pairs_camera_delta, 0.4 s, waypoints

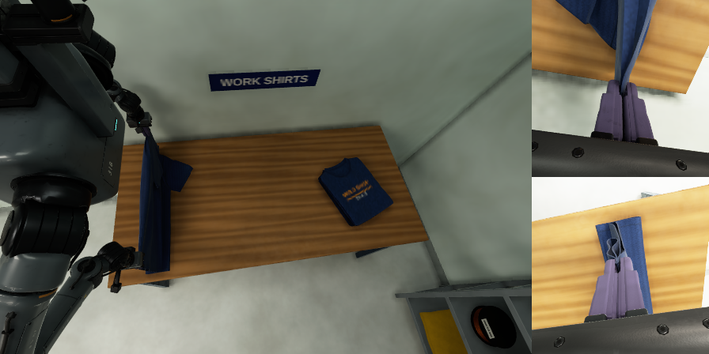R -488 336 959, -8 44 89, -99 9 -13, 4. L -582 -217 1224, -9 44 89, -98 10 -14, 6. Base. Camera 1271, 8 -44 -89

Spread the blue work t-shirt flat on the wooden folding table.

R: position x=+23 y=+5 z=+18 rotation rx=+0.2 ry=+0.3 rz=-0.2 grip=-4 | L: position x=+23 y=+5 z=+19 rotation rx=+0.1 ry=+0.8 rz=-0.3 grip=-1 | base forward=+0 left=+0 turn_left=+0.0
